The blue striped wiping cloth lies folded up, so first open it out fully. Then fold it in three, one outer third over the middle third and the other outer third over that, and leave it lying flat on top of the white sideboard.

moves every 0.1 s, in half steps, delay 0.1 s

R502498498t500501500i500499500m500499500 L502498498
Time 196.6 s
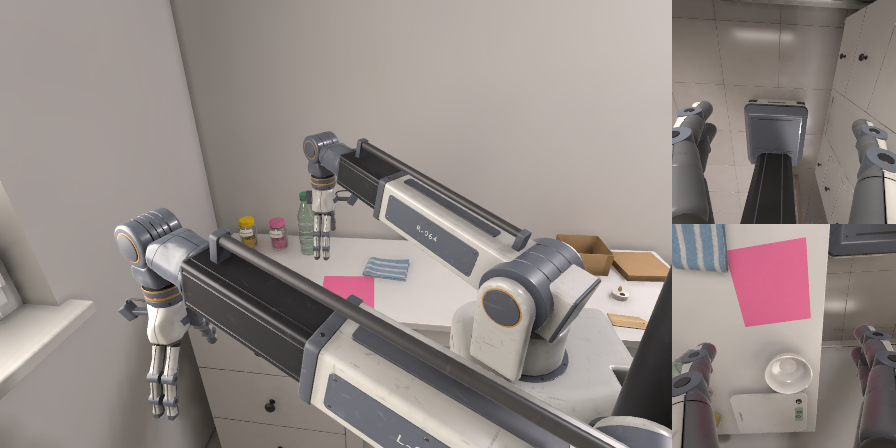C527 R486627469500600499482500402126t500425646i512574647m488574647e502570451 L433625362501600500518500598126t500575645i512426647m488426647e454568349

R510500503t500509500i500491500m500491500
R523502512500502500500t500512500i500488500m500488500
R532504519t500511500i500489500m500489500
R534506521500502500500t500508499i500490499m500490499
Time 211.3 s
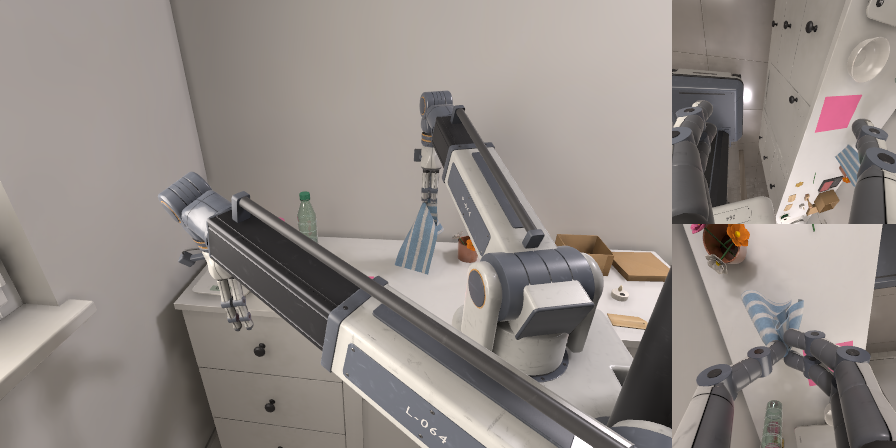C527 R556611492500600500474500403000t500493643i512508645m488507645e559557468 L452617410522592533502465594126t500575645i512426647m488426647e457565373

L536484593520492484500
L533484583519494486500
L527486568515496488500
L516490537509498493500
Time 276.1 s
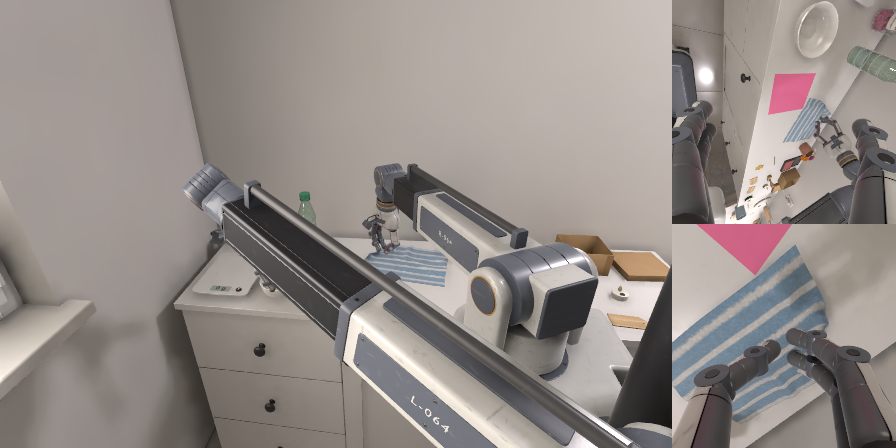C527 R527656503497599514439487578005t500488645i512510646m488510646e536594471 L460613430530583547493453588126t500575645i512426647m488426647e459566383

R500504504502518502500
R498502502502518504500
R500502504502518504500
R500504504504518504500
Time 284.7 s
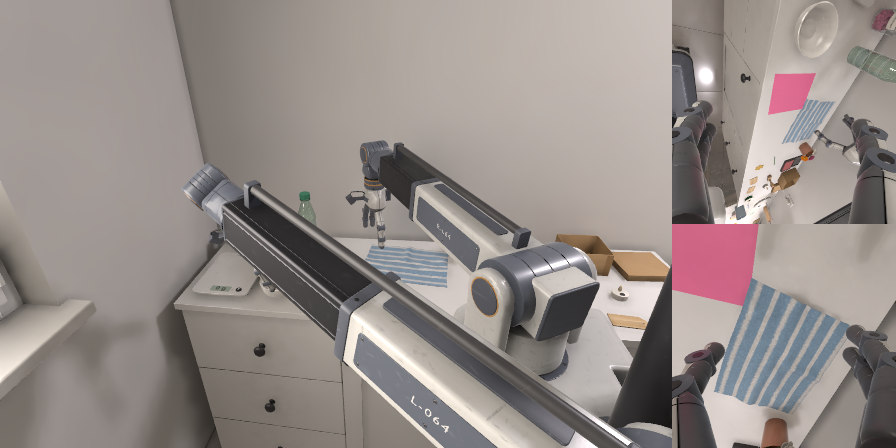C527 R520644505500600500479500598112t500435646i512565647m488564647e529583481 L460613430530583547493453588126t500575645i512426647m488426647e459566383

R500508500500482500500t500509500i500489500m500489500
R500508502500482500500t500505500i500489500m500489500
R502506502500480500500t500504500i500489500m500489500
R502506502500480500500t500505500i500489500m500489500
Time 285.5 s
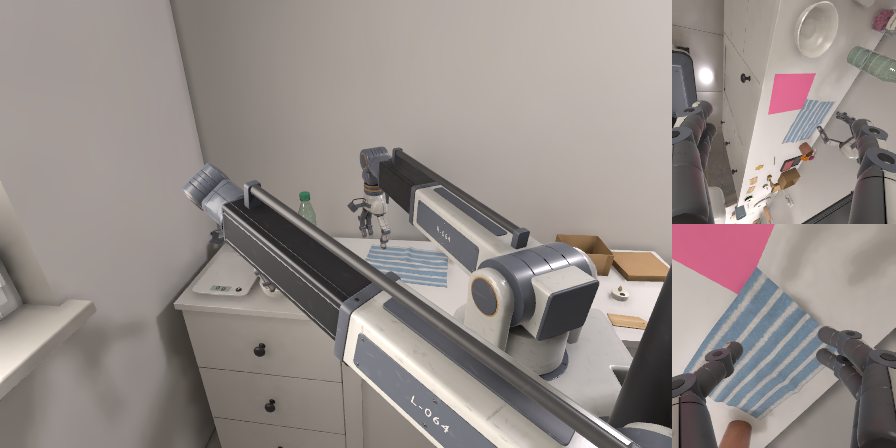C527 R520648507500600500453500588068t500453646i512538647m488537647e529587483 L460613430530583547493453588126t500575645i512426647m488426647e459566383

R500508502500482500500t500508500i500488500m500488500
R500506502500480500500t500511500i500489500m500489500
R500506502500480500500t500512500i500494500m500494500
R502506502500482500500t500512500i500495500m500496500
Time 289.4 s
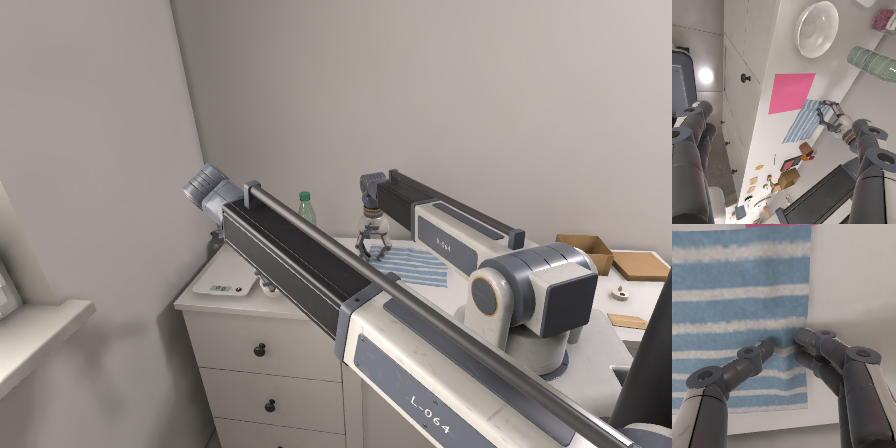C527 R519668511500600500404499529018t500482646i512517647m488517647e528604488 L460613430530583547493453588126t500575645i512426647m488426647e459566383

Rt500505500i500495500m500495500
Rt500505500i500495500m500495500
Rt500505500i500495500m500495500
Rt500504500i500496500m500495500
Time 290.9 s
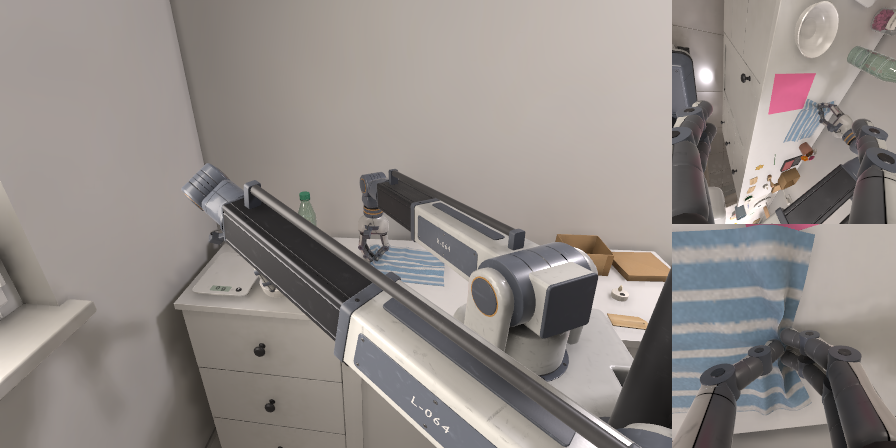C527 R520668511500600500404500529000t500491646i512505647m488503647e528604488 L460613430530583547493453588126t500575645i512426647m488426647e459566383

hold
hold
R506484497503498510500
R512466495506498519500
R519452492509500527500
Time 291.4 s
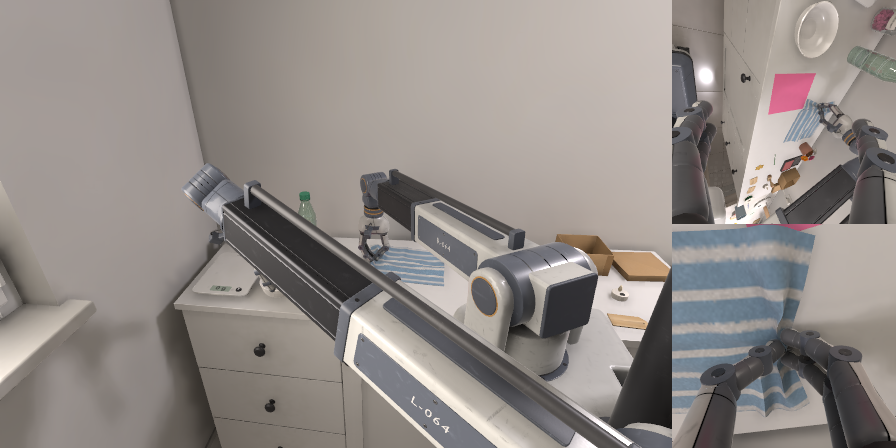C527 R520667511495600502404495528000t500492646i512505647m488503647e532601486 L460613430530583547493453588126t500575645i512426647m488426647e459566383

R525450491509500529500
R531454491509500531500
R537464488509500531500
R541478486509500531500
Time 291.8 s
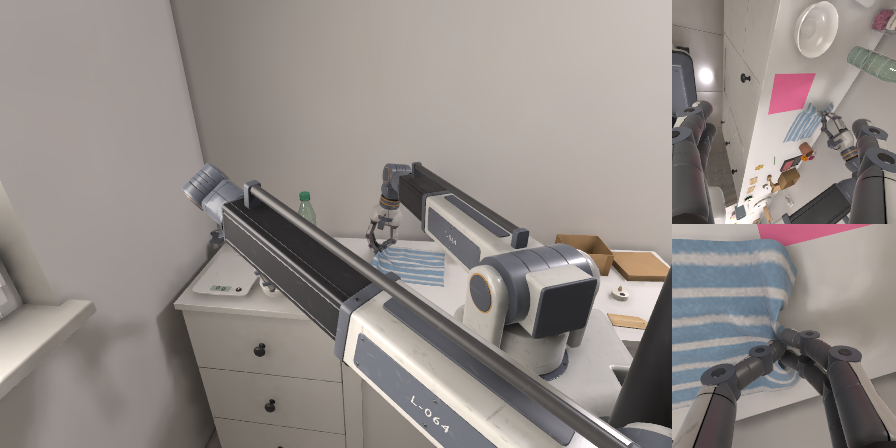C527 R524658510477597507407476527000t500492646i512505647m488503647e544597481 L460613430530583547493453588126t500575645i512426647m488426647e459566383

R543488486509500531500
R545496485507500529500
R541502486507500527500
R523500492506500518500
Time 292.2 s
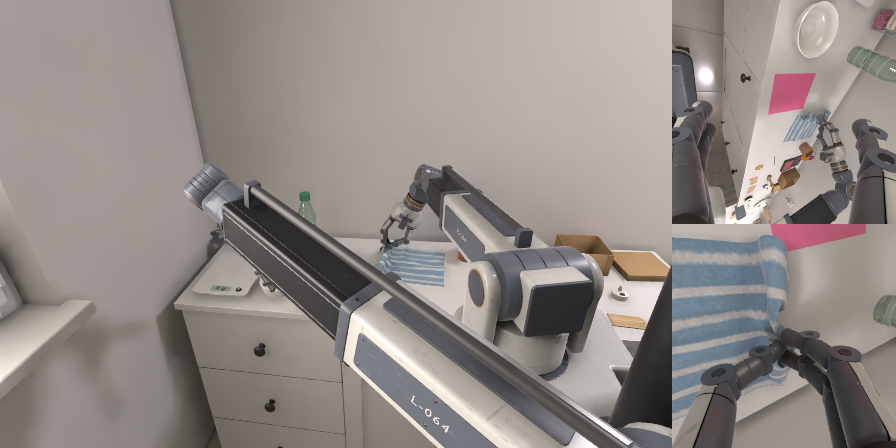C527 R532655508456589513415454525000t500492646i512505647m488503647e561599475 L460613430530583547493453588126t500575645i512426647m488426647e459566383

R508498495
R502498498
hold
hold
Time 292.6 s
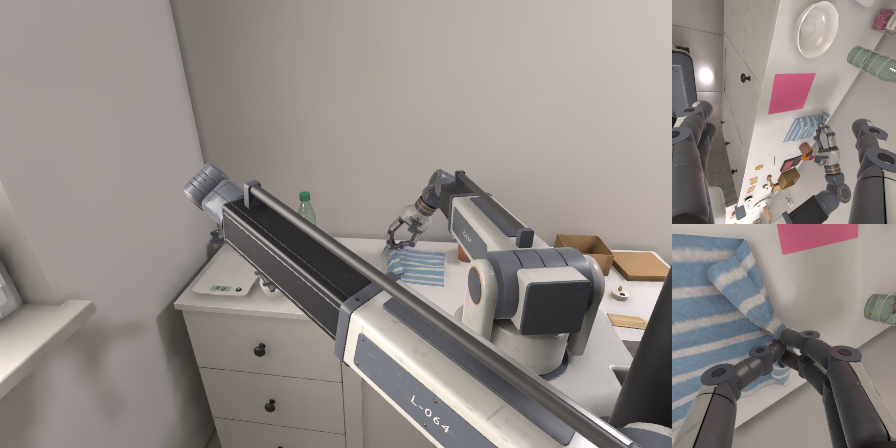C527 R535656507449585515419447524000t500492646i512505647m488503647e567601472 L460613430530583547493453588126t500575645i512426647m488426647e459566383

hold
hold
R498498498
hold
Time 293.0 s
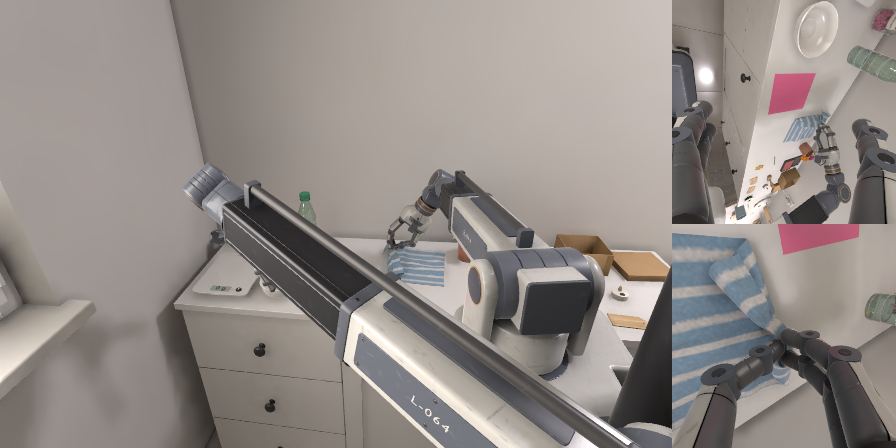C527 R535656507449585515419447524000t500492646i512505647m488503647e567601472 L460613430530583547493453588126t500575645i512426647m488426647e459566383

hold
hold
hold
R512506495503500510500
R521518492506500519500
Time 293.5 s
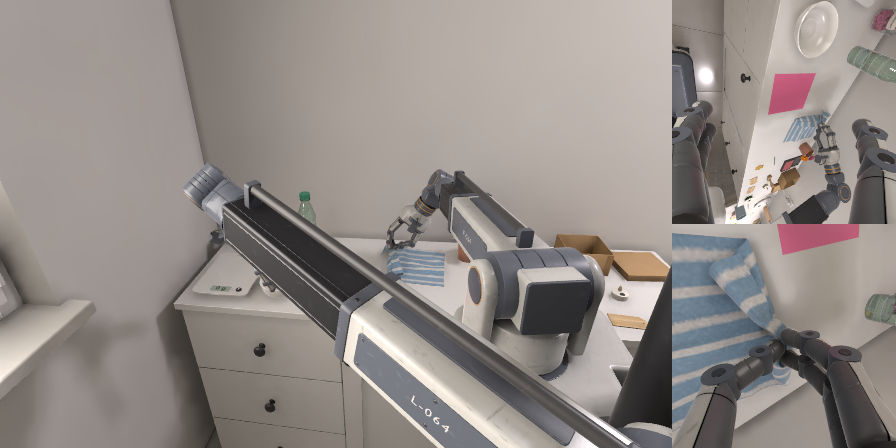C527 R535656507449585515419447524000t500492646i512505647m488503647e567601473 L460613430530583547493453588126t500575645i512426647m488426647e459566383

R523526492509500525500
R519528494509500525500
R518530494506500523500
R514528495506500521500
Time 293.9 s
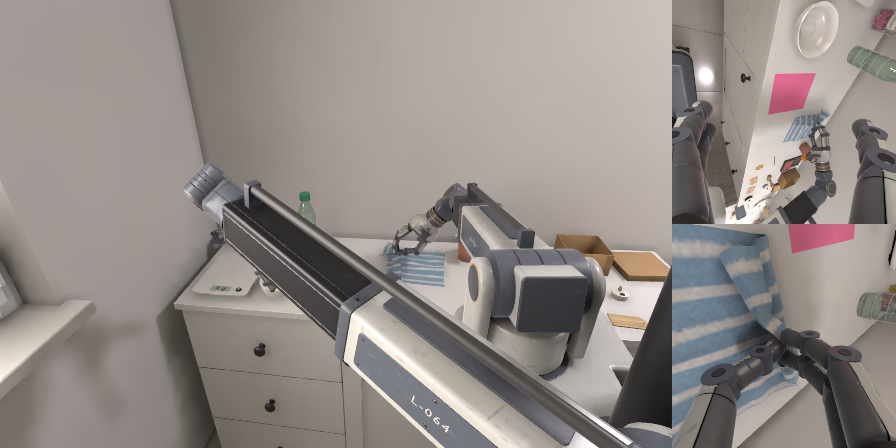C527 R539661506436574519429433521000t500492646i512505647m488503647e576610469 L460613430530583547493453588126t500575645i512426647m488426647e459566383

R508516495503500514500
hold
R500498498
hold
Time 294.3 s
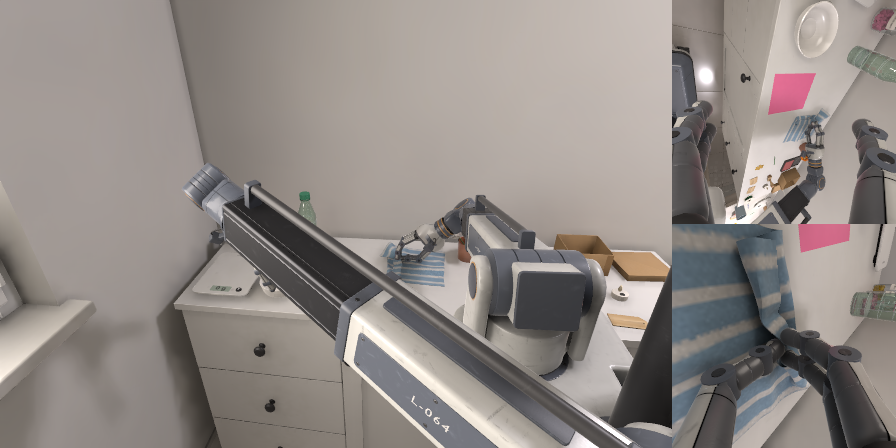C527 R540665505429567521436426519000t500492646i512505647m488503647e581617468 L460613430530583547493453588126t500575645i512426647m488426647e459566383

Rm500493497
R504494498t500507497i500496498m500496498
R508492495t500502499i500501499m500502499
R510492495t500493500i500509500m500510500
R508492495t500497500i500505500m500506500
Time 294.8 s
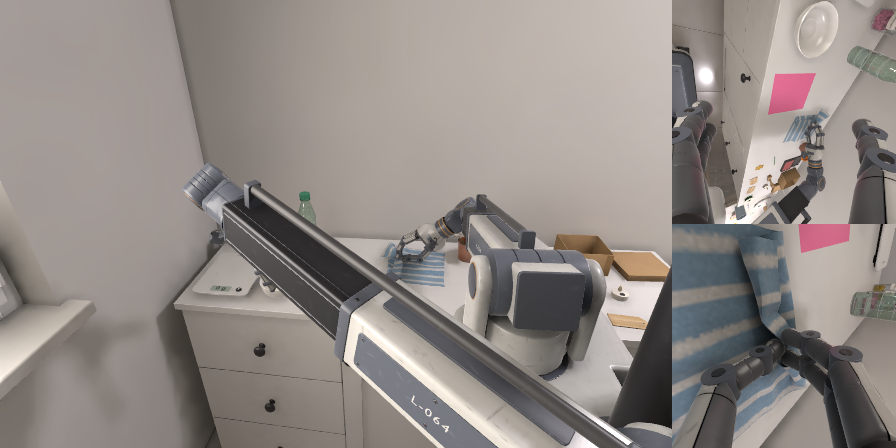C527 R541664505429567521436426519000t500492645i512507646m488506646e582617468 L460613430530583547493453588126t500575645i512426647m488426647e459566383

R508492495t500489500i500512500m500513500
R510490495t500496500i500504500m500505500
R510490497t500492500i500508500m500508500
R508488495500498498500t500496500
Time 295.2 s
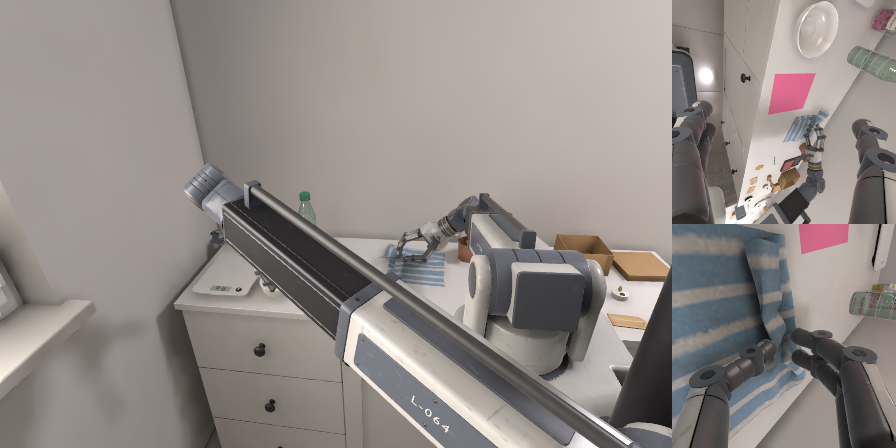C527 R543663505429567521436426519014t500484645i512515646m488515646e583616468 L460613430530583547493453588126t500575645i512426647m488426647e459566383

R507474493497498486500
R509458491493500475500
R505452487491502467500
R500454484490502463500
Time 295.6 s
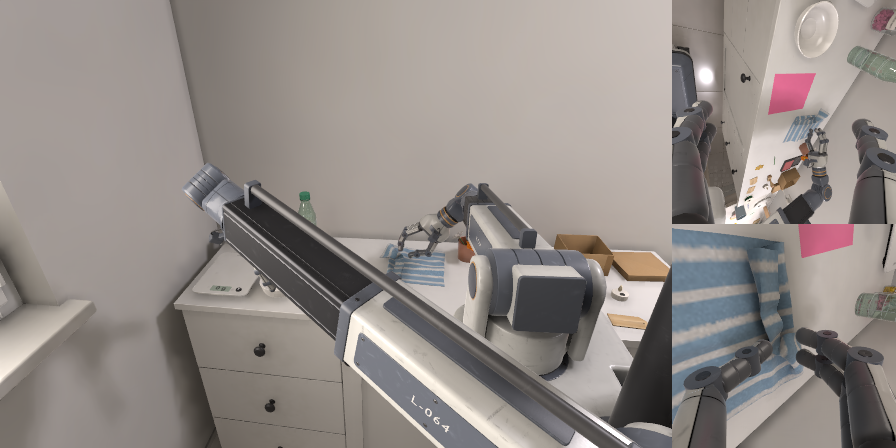C527 R545658503438576518427435521022t500480646i512519646m488519647e581609468 L460613430530583547493453588126t500575645i512426647m488426647e459566383

R492460481490500463500
R484468480490500463500
R476474478488500463500
R471478475488500463500
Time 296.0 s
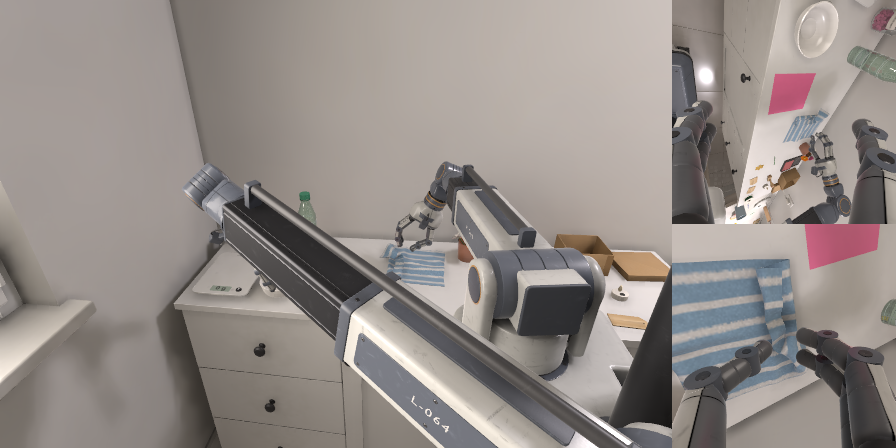C527 R543650499464593511411463526022t500480646i512519647m488519647e565593467 L460613430530583547493453588126t500575645i512426647m488426647e459566383

R469480475490500465500
R467482475490500465500
R467482475488500465500
R469484475489500467500
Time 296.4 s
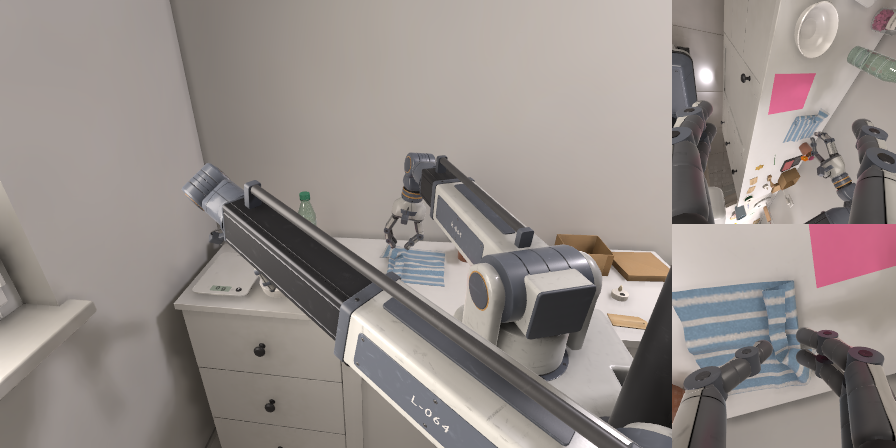C527 R537647494487599504405486528022t500480646i512519647m488519647e552588467 L460613430530583547493453588126t500575645i512426647m488426647e459566383

R480488484494500479500
hold
hold
hold
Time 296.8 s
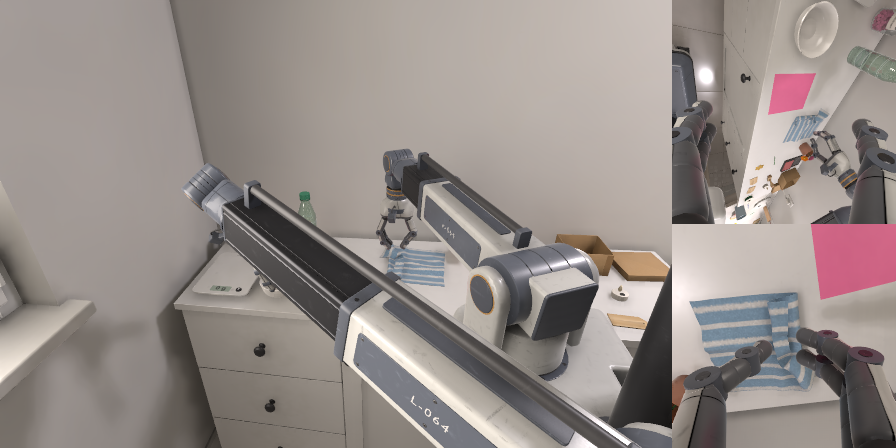C527 R534646492500600500404500528022t500480646i512519647m488519647e541586467 L460613430530583547493453588126t500575645i512426647m488426647e459566383

R500504500502514502500t500505500i500495500m500495500
R498512502506530501500
R496514504508536503500t500505500m500495500
R494514503508536503500t500505500i500495500m500495500
